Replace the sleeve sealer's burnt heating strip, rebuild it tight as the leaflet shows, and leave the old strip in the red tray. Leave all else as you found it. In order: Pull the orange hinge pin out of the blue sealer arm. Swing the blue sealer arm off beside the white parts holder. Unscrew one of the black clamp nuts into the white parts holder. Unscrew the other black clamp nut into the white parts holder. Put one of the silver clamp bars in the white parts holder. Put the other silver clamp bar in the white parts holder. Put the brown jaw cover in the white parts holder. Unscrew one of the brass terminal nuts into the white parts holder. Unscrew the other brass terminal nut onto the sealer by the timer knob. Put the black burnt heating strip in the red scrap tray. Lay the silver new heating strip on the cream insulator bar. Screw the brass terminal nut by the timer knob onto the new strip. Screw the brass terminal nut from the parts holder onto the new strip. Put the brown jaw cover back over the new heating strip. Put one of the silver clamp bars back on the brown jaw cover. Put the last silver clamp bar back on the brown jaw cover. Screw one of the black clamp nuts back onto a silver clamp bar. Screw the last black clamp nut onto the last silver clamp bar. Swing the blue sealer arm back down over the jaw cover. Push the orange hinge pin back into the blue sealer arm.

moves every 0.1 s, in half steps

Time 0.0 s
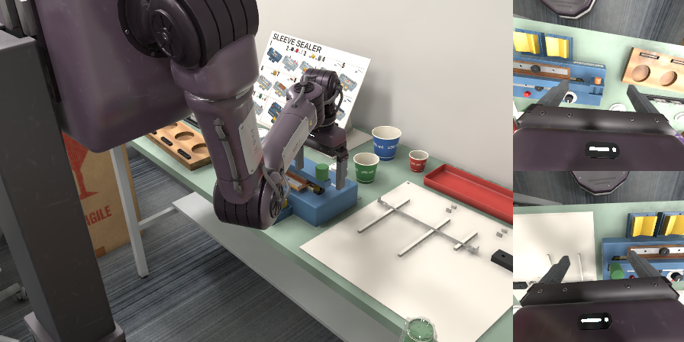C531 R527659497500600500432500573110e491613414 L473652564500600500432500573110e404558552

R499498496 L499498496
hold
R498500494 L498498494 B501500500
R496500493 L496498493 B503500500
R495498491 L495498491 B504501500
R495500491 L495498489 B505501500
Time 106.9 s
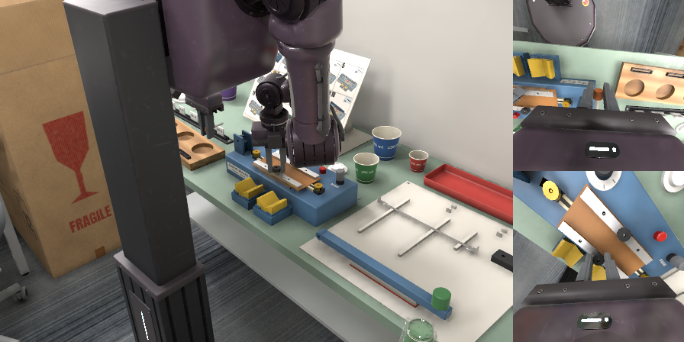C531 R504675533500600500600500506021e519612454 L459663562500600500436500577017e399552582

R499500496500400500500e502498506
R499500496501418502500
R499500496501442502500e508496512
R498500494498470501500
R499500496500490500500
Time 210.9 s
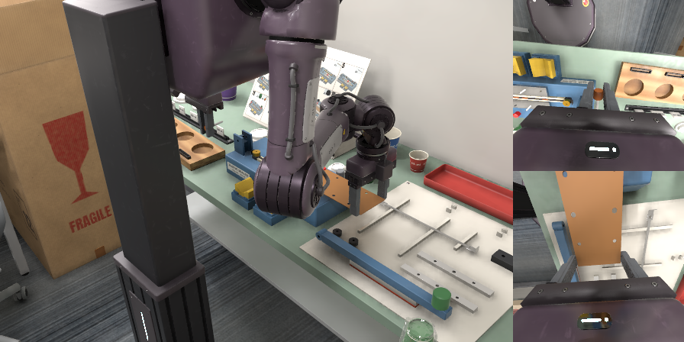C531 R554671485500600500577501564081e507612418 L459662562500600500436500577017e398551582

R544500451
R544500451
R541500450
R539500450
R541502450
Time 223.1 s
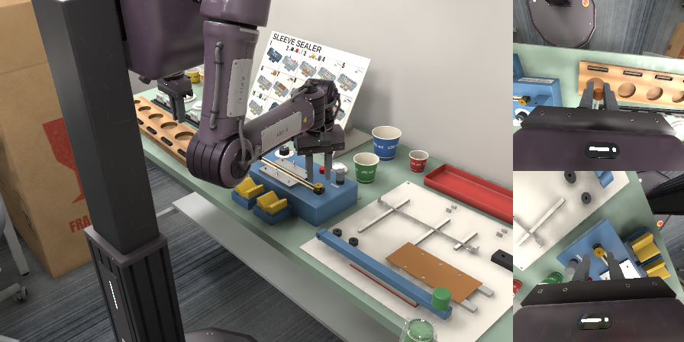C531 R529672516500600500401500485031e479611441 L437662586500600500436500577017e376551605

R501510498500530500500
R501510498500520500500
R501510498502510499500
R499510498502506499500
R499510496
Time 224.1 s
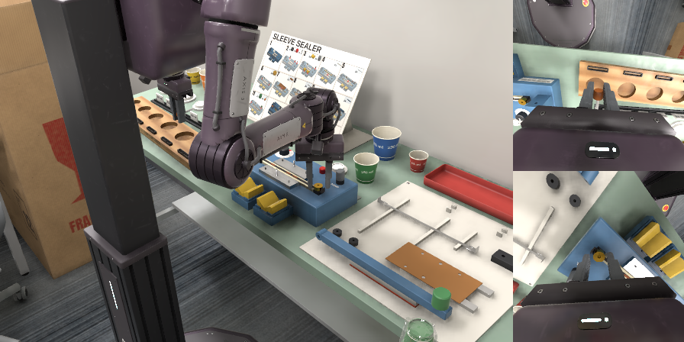C531 R529677517500600500400500506031e480611441 L437662586500600500436500577017e376551605

hold
R499500496
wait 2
R499500498500500500469
hold
R499500496
R499500496
hold
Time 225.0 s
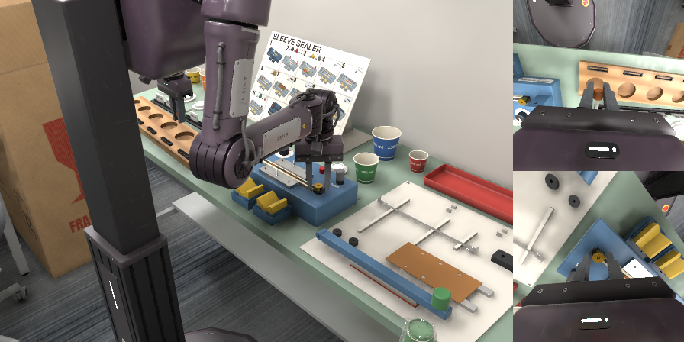C531 R529677516500600500400500506023e480611441 L437662586500600500436500577017e376551605

hold
hold
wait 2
R499500498500492500500
R499500498500482500500
R499500498500474500500
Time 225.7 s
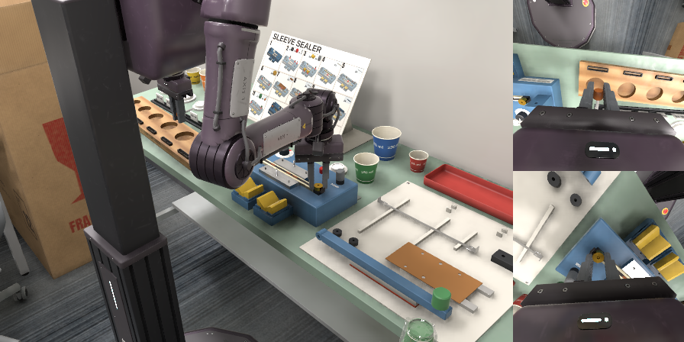C531 R529677516500600500400500500021e480611441 L437661586500600500436500577017e376552605

R497500497500470500500
R497500497500468500500
R497500497500468500500
R497500497500468500500
R497500497500468500500
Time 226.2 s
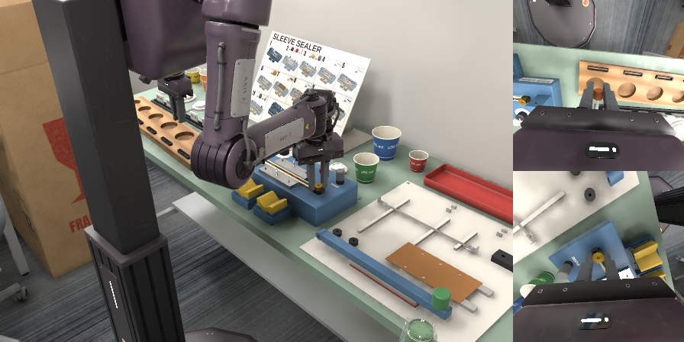C531 R528677516501600500404501470021e481611440 L437662586500600500436500577017e376551605

R497500497500468500500
R497500497500468500500
R497500497500468500500
R497500497500468500500
R497500497500468500500
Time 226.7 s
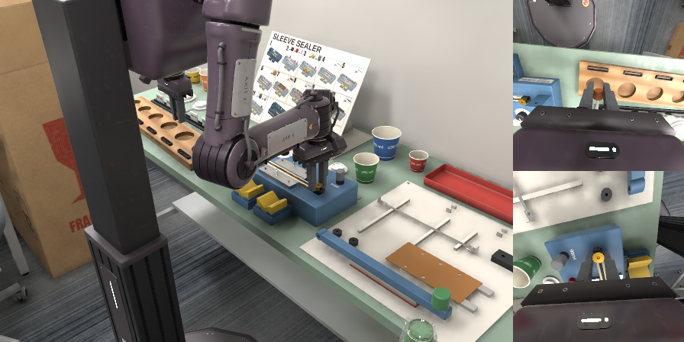C531 R528677516501600500416501445021e482611440 L437662586500600500436500577017e376551605

R496500495500468500500
R496500495500468500500
R496500495500468500500
R496500495500468500500
R496500495500468500500
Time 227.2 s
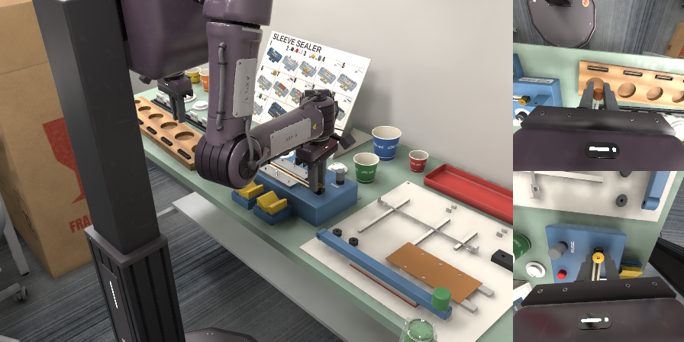C531 R528677516501600500439501421021e482611441 L437662586500600500436500577017e376551605

R496500495500468500500
R496500495500468500500
R496500495500468500500
R496500495498468501500
R496500493498468501500
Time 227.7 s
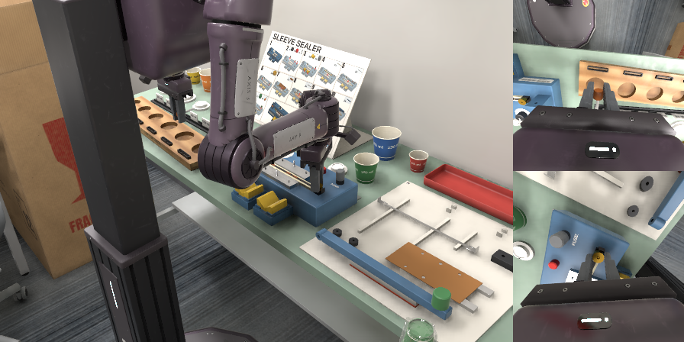C531 R528677516501600500466501406021e484611441 L437662586500600500436500577017e376551605

R496500493501468502500
R496500493501474502500
R496500495498480501500
R496500495498488501500
hold
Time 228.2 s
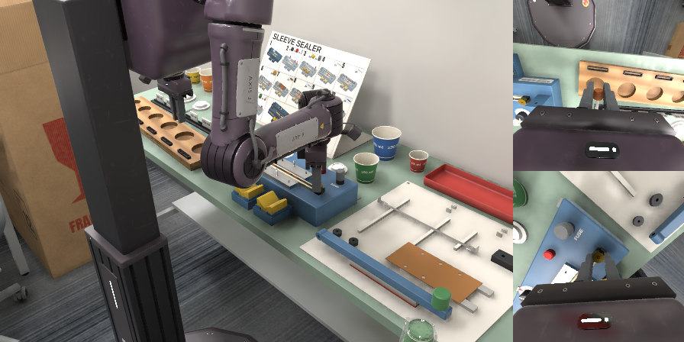C531 R528677516501600500487500401021e485612442 L437662586500600500436500577017e376551605

hold
R499500498500500500500 L499494498
hold
hold
hold
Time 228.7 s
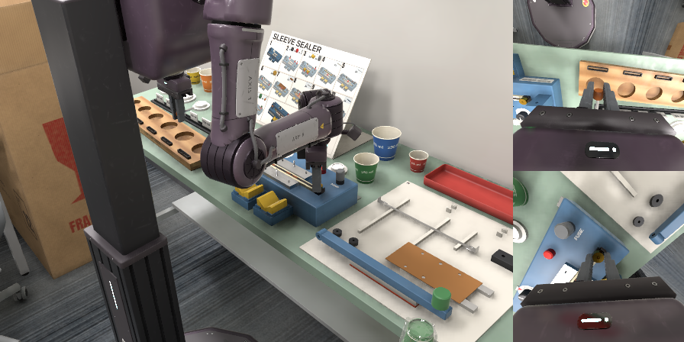C531 R528677516501600500488500401021e485612442 L437661586500600500436500577017e376551605

L499494498
hold
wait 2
R499500498500500500514
R499500498500500500508
hold
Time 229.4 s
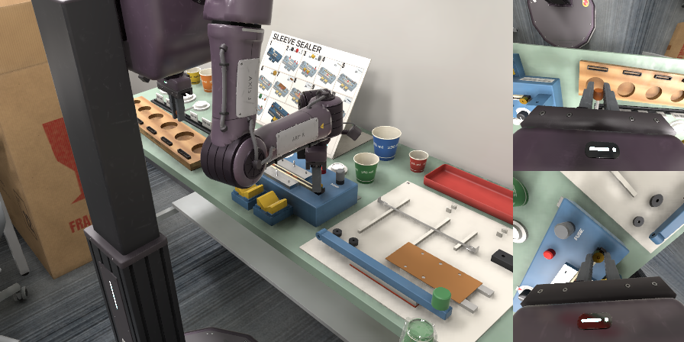C531 R528677516501600500488500401021e485612442 L436660586500600500436500577017e376551605

hold
hold
hold
hold
hold
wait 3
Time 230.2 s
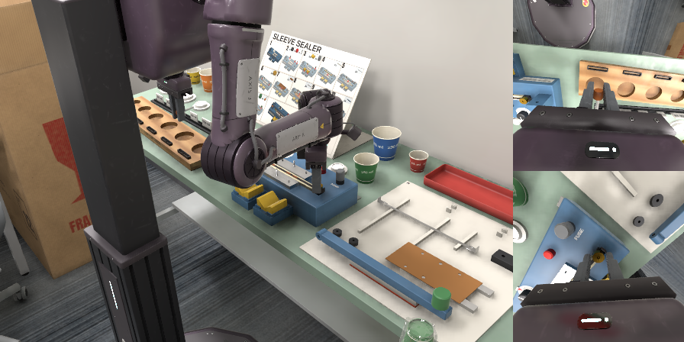C531 R527677516501600500488500401029e485612442 L436660586500600500436500577017e376551605

R499494498
R499490498
hold
R499498496
hold
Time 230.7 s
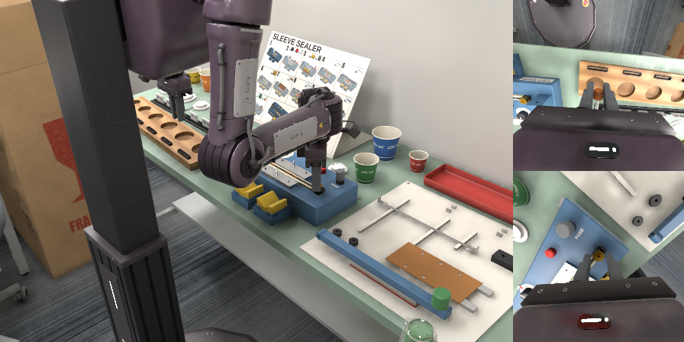C531 R527676516501600500488500401029e484612443 L436660586500600500436500577017e376551605

hold
R499502498500524500500
R498504499500552500500
R499504498500572500500
R502502499502586499500
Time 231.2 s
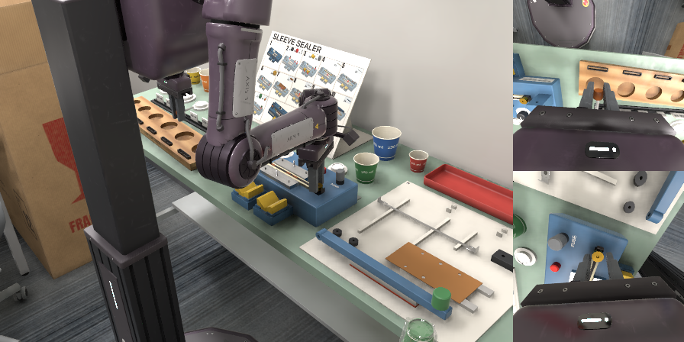C531 R527677516500600500448500415029e483611442 L436660586500600500436500577017e376551605

R502500501502592499500
R504498499500592500500
R504498499500592500500
R502500501500590500500
R502500499502576499500
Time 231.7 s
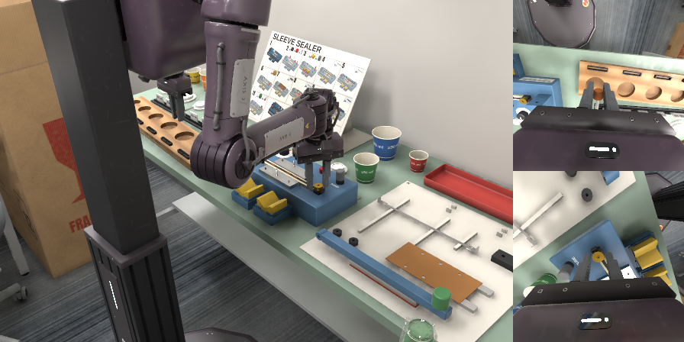C531 R528677517500600500402500478029e481611441 L436660586500600500436500577017e376551605

R501498498502558499500
R501498498500532500500
hold
hold
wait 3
R499502496
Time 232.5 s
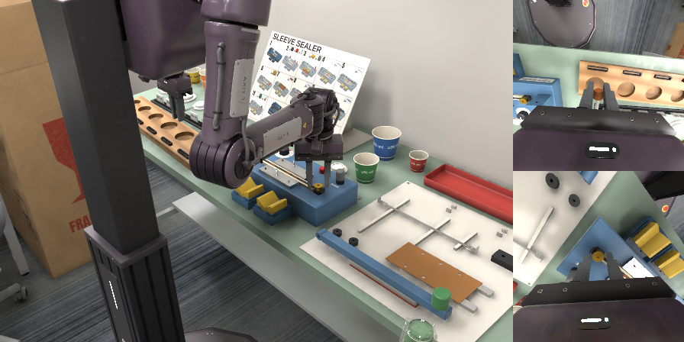C531 R529677517500600500400500505029e480611441 L436660586500600500436500577017e376551605

R499504496
hold
hold
R501500498500500500471
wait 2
R499498498
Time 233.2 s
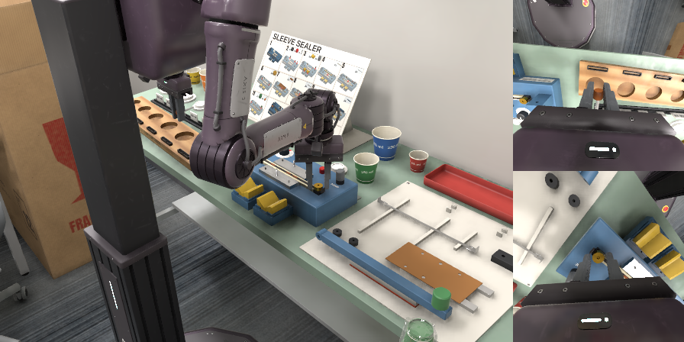C531 R529678516500600500400500505028e481611441 L436660586500600500436500577017e376551605

hold
hold
hold
hold
R499500498500482500500
R498500499500460500500
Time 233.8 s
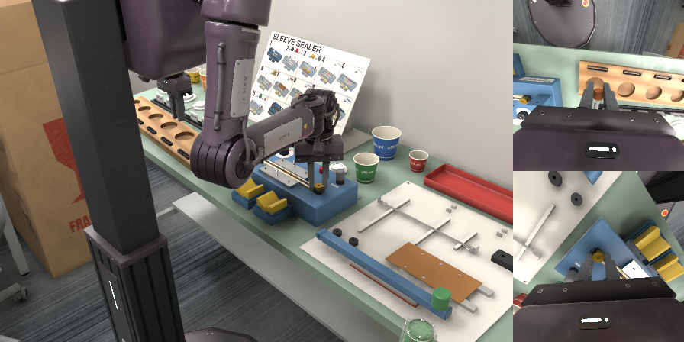C531 R529678517500600500400500496021e481611441 L436660586500600500436500577017e376551605

R497500497500442500500
R497500497500430500500
R497500497500426500500
R496500495500426500500
R496500495500426500500
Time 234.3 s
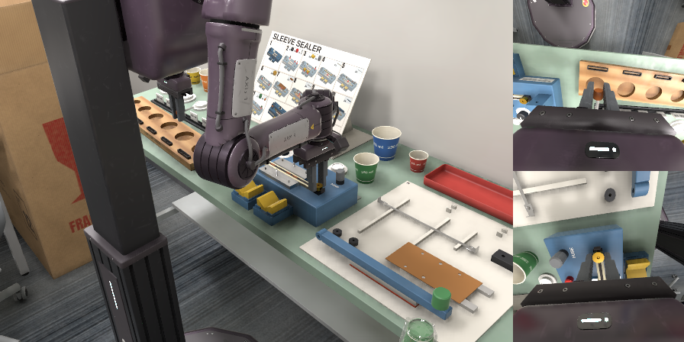C531 R528678516501600500425500434021e482611441 L437660586500600500436500577017e376551605

R498500494500426500500
R498500494500424500500
R498500494500428500500
R498500494500438500500
R498500494500452500500
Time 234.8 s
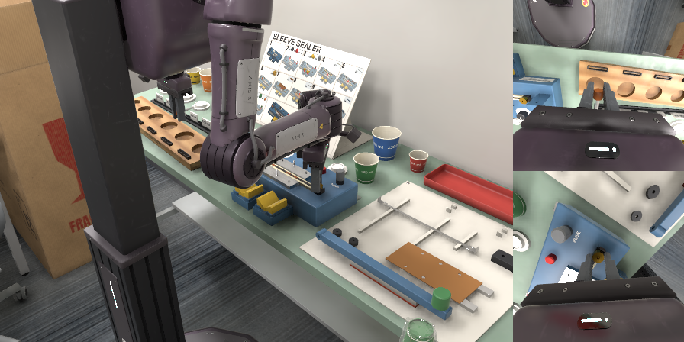C531 R527678516501600500481500402021e485612442 L437660586500600500436500577017e376551605

R498500494500474500500
R499500496
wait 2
R499500496500502500514
R499500496500502500508
hold
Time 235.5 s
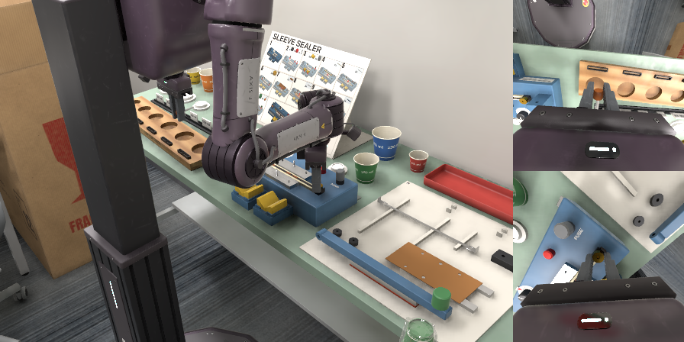C531 R527678516501600500488500401021e485612442 L436660586500600500436500577017e376551605

hold
hold
hold
hold
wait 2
R502498499500524500500
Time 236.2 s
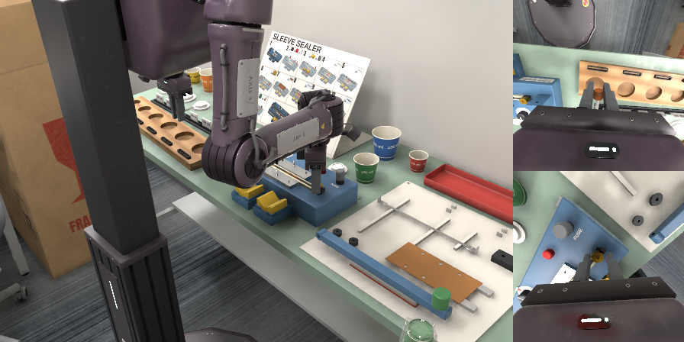C531 R527678516501600500487500401029e485612442 L436660586500600500436500577017e376551605

R502498499500550500500
R500500500500570500500
R500500500502584499500
R502500499502592499500
R502500499500594500500
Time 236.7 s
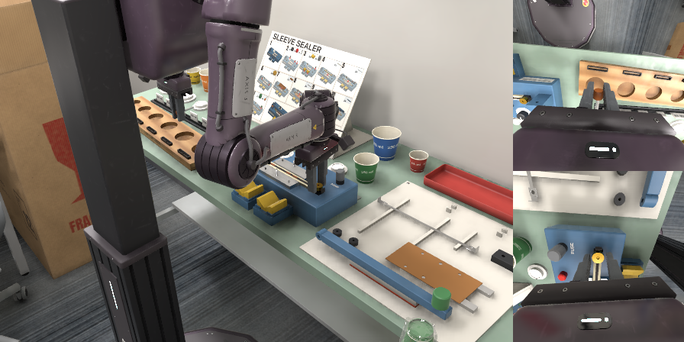C531 R528678516501600500434500425029e482611441 L436660586500600500436500577017e376551605

R502500499500592500500
R504498499500588500500
R504498499500576500500
R502500499502560499500
R501500498502534499500
